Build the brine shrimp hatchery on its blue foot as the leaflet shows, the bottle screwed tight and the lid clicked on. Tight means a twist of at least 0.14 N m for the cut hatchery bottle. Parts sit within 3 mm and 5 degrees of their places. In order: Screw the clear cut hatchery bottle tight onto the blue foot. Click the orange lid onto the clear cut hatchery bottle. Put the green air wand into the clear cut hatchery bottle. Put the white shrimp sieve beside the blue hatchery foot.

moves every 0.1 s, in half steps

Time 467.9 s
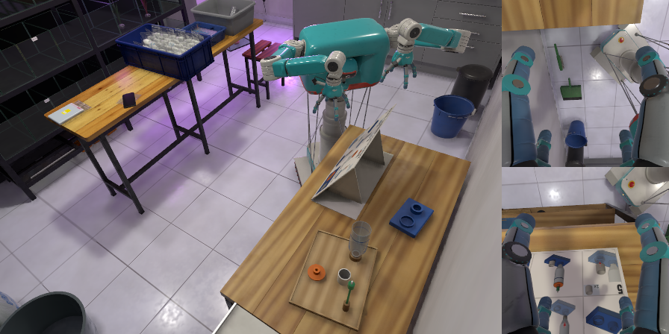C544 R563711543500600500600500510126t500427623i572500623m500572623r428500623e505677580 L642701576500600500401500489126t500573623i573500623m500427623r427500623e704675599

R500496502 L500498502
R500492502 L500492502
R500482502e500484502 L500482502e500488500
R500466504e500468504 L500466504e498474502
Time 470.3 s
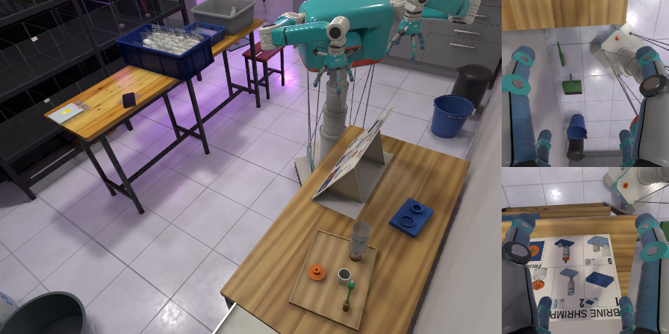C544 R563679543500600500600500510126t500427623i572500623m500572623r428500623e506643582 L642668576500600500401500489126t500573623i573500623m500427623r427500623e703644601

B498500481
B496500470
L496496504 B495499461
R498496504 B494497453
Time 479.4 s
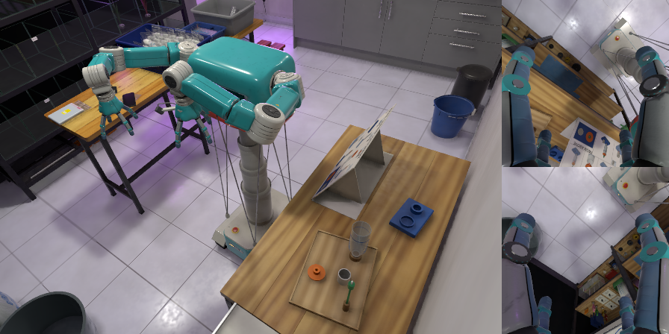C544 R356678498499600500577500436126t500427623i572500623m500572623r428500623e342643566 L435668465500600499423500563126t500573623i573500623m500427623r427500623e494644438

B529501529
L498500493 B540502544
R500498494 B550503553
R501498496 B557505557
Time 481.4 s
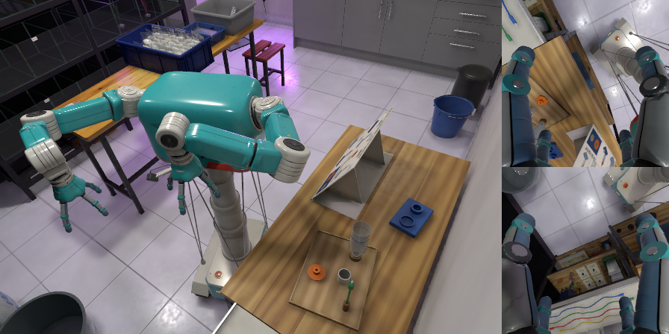C544 R356679399500600500596500471126t500427623i572500623m500572623r428500623e318643457 L442668400500600500404500527126t500573623i573500623m500427623r427500623e508644400

hold
hold
L528506501500484500500t500497500i497500500m500503500r503500500e536488507 B500500500
L558516500500466500500t500489500i489500500m500511500r511500500e575470520
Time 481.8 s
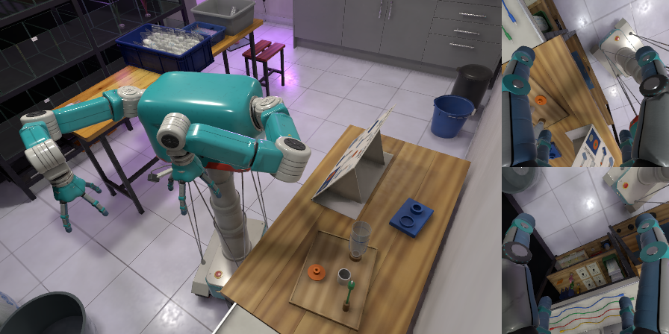C544 R356679399500600500596500471126t500427623i572500623m500572623r428500623e318643458 L444669400500600500403500523126t500572623i572500623m500428623r428500623e511643401

L587522503500448500500t500488500i488500500m500512500r512500500e602458535
L593526499500434500500t500490500i489500500m500511500r511500500e605472540
L590528493500426500500t500496501i498500501m500502501r502500501e600492541
L588526496500422500500t500493502i485500502m500515502r515500502
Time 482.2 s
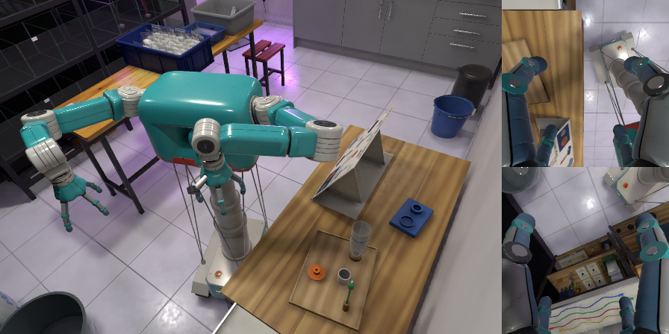C544 R357679399500600500596500472126t500427623i572500623m500572623r428500623e318643457 L463675399500600499403500477106t500560624i560500624m500440624r440500624e533638409

L584520501500422500500t500502499i497500499m500503499r503500499
L578518501500424500500t500501499i499500499m500501499r501500499
L572520499501424498500t500500498i504500498m500496498r496500498
R499498502 L569518496501424498500t500492500i490500500m500510500r510500500
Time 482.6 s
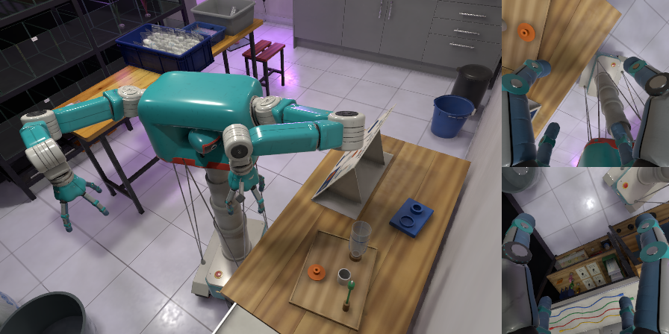C544 R357679399500600500596500472126t500427623i572500623m500572623r428500623e318643457 L480680399500600500432500427101t500559623i556500624m500444624r444500624e549639418

L569516499500422500500t500498500i501500500m500499500r499500500
L568516500500422500500
L567516499500424500500
L565516498500424500500
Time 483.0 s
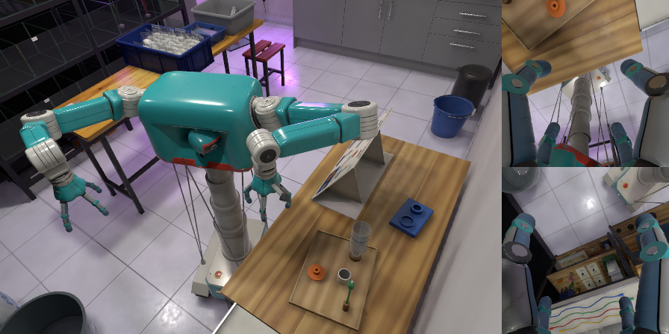C544 R357679399500600500596500472126t500427623i572500623m500572623r428500623e318643457 L495685398500600500484500401099t500556623i556500624m500444624r444500624e560639430

L565516498501424498500
L564516499501424498500
L564516499498424499500
L564516499498422499500
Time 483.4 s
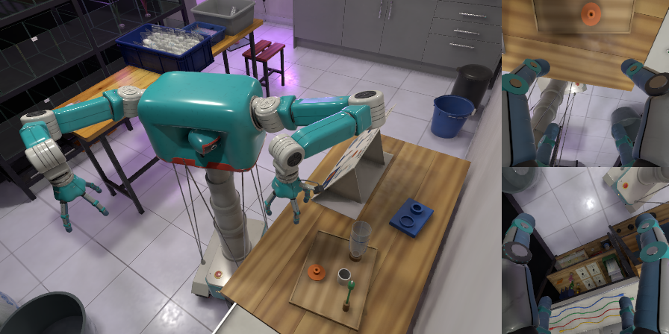C544 R357679399500600500596500472126t500427623i572500623m500572623r428500623e318643457 L509689398500600500540500408100t500557623i557500624m500443624r443500624e567640441

L565516498500422500500
R502496501 L567516499500424500500
L567518499500424500500
L568518498500424500500
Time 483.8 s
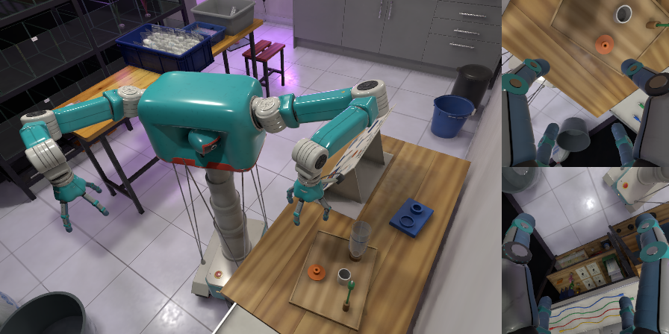C544 R357679399500600500596500472126t500427623i572500623m500572623r428500623e318643457 L524694397500600500584500446100t500557623i557500624m500443624r443500624e572639452

L571520497500422500500
L572520499501422498500
L575522499501424498500
L576522497498424499500
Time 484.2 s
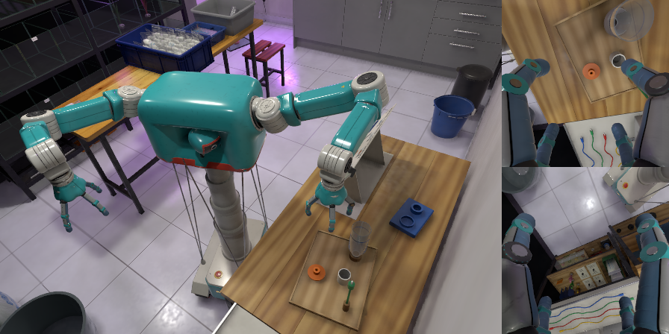C544 R357679399500600500596500472126t500427623i572500623m500572623r428500623e318643457 L540699397500600500600500502100t500557623i557500624m500443624r443500624e574638460

L581526498498424499500e505500528
L586530498500424500500e505502522
L585534496500432500500e503500515
L578536498500442500500e502500507
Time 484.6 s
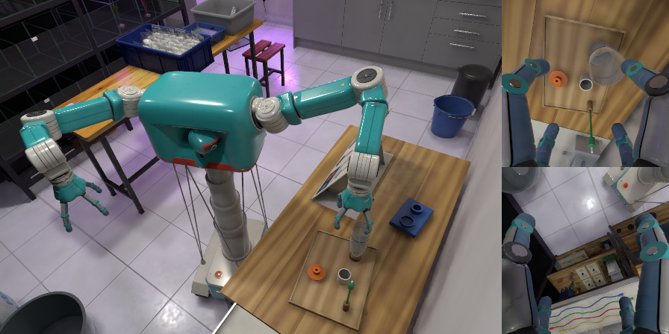C544 R357679399500600500596500472126t500427623i572500623m500572623r428500623e318644457 L558706396500600500584500554100t500557623i557500624m500443624r443500624e574637465

L555534500500458500500
L534526500498474499500
L516514500
hold
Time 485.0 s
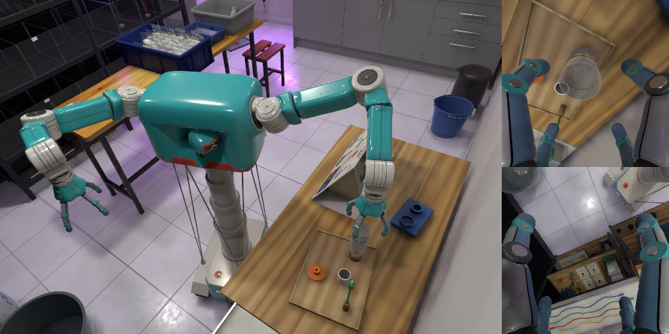C544 R357679399500600500596500472126t500427623i572500623m500572623r428500623e318643457 L566712396500600500570500572100t500557623i557500624m500443624r443500624e575638465

L499498502500500500500
hold
L499498502t500496500i497500500m500503500r503500500
L496512505t500489500i489500500m500511500r511500500
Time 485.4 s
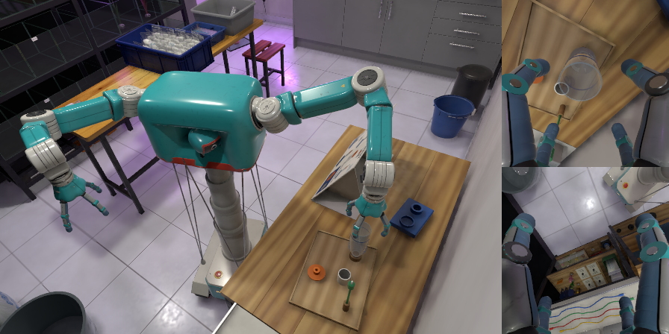C544 R357679399500600500596500471126t500427623i572500623m500572623r428500623e318643457 L566713396500600500570500572099t500556623i556500624m500444624r444500624e575638465

L492530509t500494500i491500500m500509500r509500500
L491540511t500500499i499500500m500501500r501500500
L495546509t500501500i496500500m500504500r504500500
L498548506
